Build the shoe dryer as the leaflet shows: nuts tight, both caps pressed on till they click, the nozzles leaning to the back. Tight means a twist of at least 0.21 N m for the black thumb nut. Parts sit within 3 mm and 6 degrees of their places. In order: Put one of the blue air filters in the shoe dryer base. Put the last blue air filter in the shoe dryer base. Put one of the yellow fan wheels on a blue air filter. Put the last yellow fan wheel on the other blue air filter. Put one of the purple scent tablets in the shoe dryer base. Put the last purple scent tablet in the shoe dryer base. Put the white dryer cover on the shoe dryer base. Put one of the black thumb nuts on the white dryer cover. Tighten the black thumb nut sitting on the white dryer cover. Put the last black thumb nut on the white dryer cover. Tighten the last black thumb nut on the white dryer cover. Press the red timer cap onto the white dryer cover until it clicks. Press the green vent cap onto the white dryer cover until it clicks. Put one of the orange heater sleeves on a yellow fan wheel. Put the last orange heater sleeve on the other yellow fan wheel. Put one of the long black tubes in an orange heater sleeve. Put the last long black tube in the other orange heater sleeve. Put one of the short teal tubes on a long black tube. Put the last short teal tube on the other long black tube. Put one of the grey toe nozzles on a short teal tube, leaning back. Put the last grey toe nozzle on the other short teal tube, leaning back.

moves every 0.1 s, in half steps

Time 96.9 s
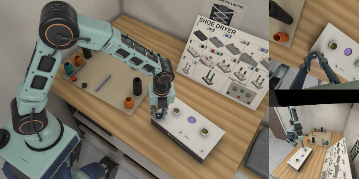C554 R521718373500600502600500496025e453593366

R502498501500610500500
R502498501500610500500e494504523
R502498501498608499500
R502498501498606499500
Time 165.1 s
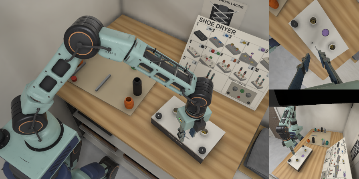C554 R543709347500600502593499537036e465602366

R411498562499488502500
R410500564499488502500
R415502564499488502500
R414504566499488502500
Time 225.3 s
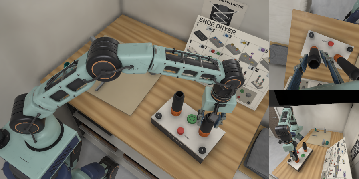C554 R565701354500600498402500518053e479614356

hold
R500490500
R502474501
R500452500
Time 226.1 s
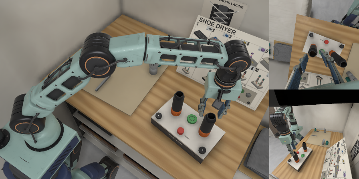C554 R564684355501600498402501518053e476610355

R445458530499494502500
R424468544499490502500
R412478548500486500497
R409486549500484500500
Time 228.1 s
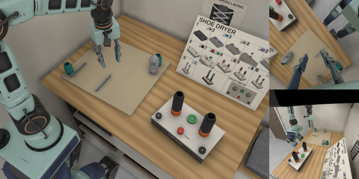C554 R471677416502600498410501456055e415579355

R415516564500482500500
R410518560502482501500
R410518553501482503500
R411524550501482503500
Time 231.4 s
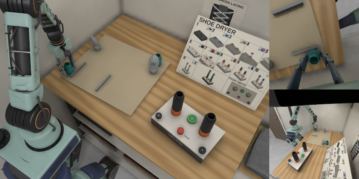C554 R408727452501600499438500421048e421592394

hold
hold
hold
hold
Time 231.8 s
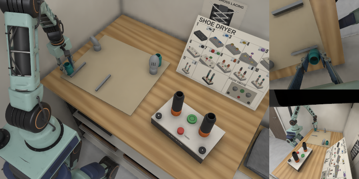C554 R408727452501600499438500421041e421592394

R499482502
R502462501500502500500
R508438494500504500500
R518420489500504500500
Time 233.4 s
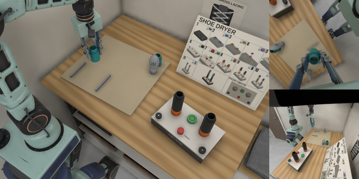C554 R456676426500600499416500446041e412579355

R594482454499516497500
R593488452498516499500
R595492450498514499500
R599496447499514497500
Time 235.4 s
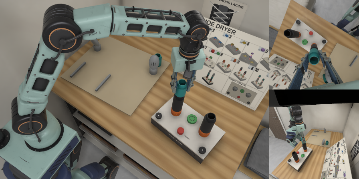C554 R540678380500600499400500490041e455593363

hold
R500506500
R501510498
R501512498
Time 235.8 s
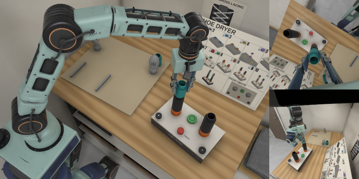C554 R540680380500600498401500490041e455593363

R500512500
R500516500
R498518499
R499518497
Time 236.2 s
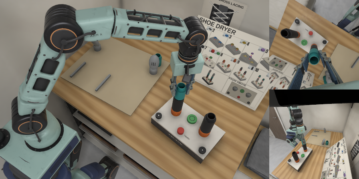C554 R540683380500600499401500490041e456594363

R501514498
R501508498
hold
hold
R502506501500502500514
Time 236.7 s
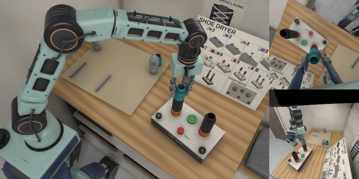C554 R540684379500600499401500490041e456594363

R500506500500502500511
hold
R500498500
R502490501
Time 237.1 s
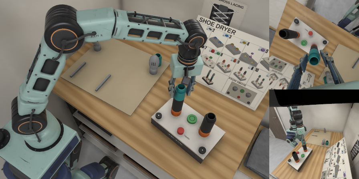C554 R540685379500600499400500491052e456594363

R502478501
R501458498
R499442497
R496444505
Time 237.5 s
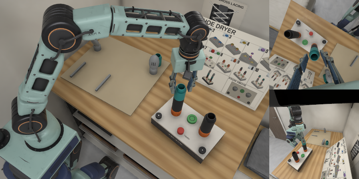C554 R540676379500600499400500491052e455593362

R494456517
R487474538500498500503
R479490562
R471504579500502500500
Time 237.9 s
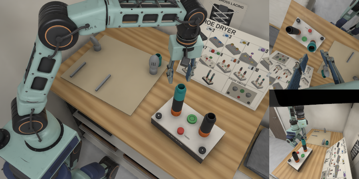C554 R537670387501600499401501490055e452592364

R467516588500504500500
R466522592500508500500
R464526593500512500500
R468530593500518500500
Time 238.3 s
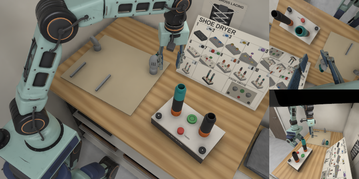C554 R530674408501600498400501496055e450593371

R474536593502522501500
R480540595502522501500
R485542592500522500500
R491544592500524500500
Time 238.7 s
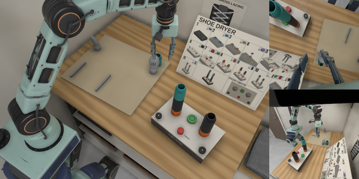C554 R526681426500600498401500511055e452598382

R497544590502524501500
R499546589502522501500
R499550589503522499500
R499556582501522498500
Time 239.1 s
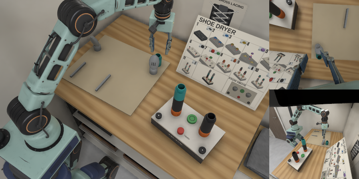C554 R525693448499600498405500531055e457609394

R500560574500524500500
R501562558502522501500
R502556539503518499500
R501546522503514499500
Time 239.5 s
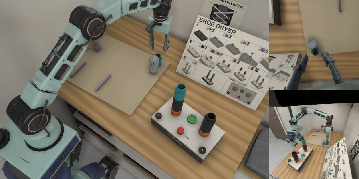C554 R525706461499600498411500546055e461622404

R501534511503508499500
R501522504501504498500
hold
hold
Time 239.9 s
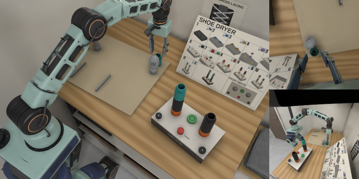C554 R525711463499600498413500550055e461624405

hold
hold
R502514501
R502528501
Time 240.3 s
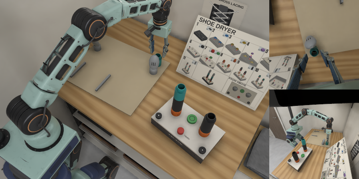C554 R525712463500600498413501550055e461624405

R500544500
R499550502
R499548502
R502540501
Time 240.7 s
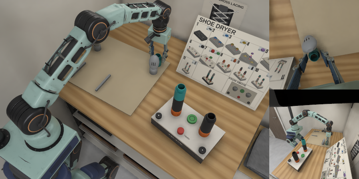C554 R525724463499600498413500550055e463628407

R500526500
R500516500
R500508500
R500504500
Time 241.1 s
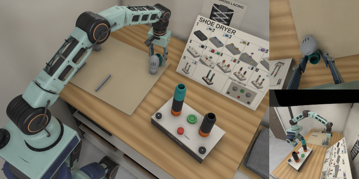C554 R526727463499600498413500550055e463629407

R500500500500500500475
hold
R500500500
hold
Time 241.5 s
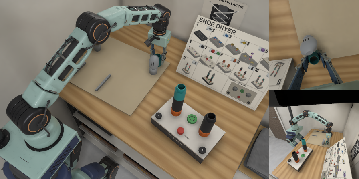C554 R525727463499600498413500550041e463629407

hold
hold
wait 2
R502482501
R506462500
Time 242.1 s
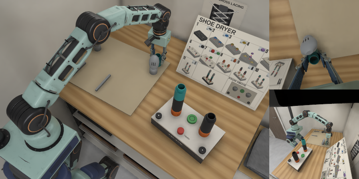C554 R525727463499600498413500550041e463629407

R519444500
R537436498
R546446488
R551460475
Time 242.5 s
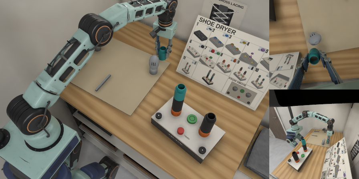C554 R533713462499600498413500550041e466631405

R547462451
R542458426
R539456412500498500500
R536458409
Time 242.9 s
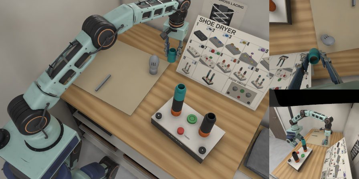C554 R541705450500600499413500550041e470626397

R533460405500498500500
R528458402500498500500
R526458401
R524460405497498501500
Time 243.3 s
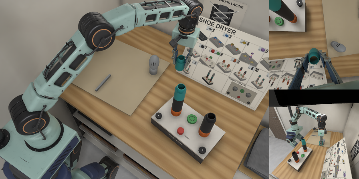C554 R548696429500600499412500548041e470616386

R522460404
R521462403498498499500
R522462400500498500500
R524464398500498500500
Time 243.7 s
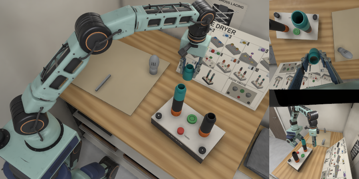C554 R552687407500600499412500547041e470609376

R527466397
R524466398498498499500
R524470398
R525472397
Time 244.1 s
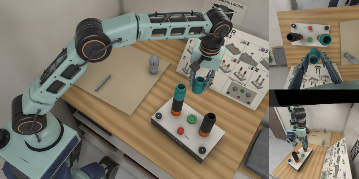C554 R558679382500600499411501545041e471607366

R526478399499500502500
R528482406
R525496420
R521506433
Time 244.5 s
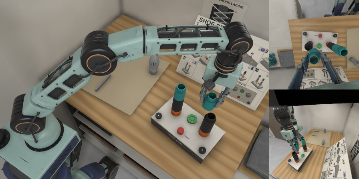C554 R563675363499600499411500545041e476611357

R513514456
R507514479
R503510492
hold
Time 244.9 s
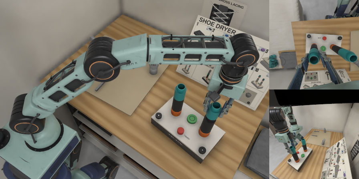C554 R566678354499600498411500545041e478612354

hold
hold
R501504503
R501508504501500498500
R499512502
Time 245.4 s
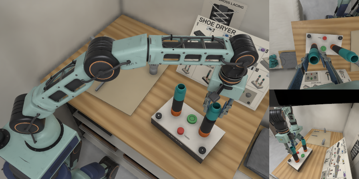C554 R566679355499600498411500545041e478612354

R498510499
R500514500
R500516500
R500518500
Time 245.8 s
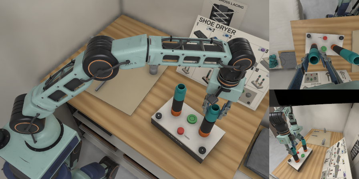C554 R566682355500600499411501545041e477612355

R501516498
hold
hold
hold
R500504500500500500515
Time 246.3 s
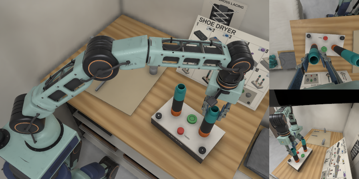C554 R566684355500600499411501545041e478612354

R500504500500500500511
hold
hold
R500488500
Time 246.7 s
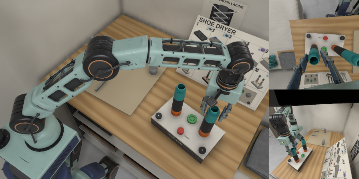C554 R566685355500600499411501545052e478612354

R500472500
R498452499
R500436500
R492434510
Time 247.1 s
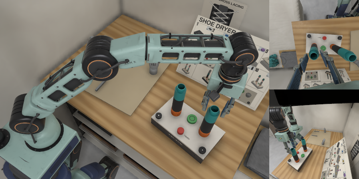C554 R565677355500600499411501545052e477611354

R476440526502498501500
R457450546503494499503
R438462563504490499500
R428472573507486498500
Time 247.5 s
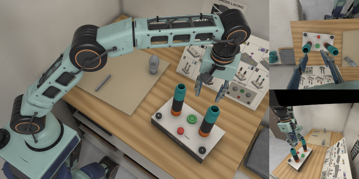C554 R557664364501600501409501541055e468602357

R426482574507484498500
R425486576507484498500
R426488580509482499500
R423488581509482499500
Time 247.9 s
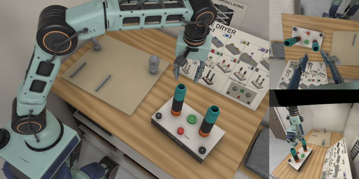C554 R540660382503600507404501529055e452591359

R424490580509484499500
R423494583510482501500
R425498582510482501500
R427502583509482499500
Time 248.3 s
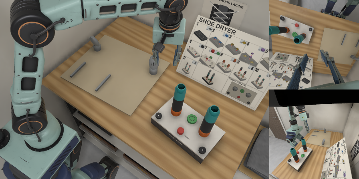C554 R526659397503599513402500518055e439585359

R427502583509482499500
R428502581508482501500
R425504582510482501500
R425506578510484501500
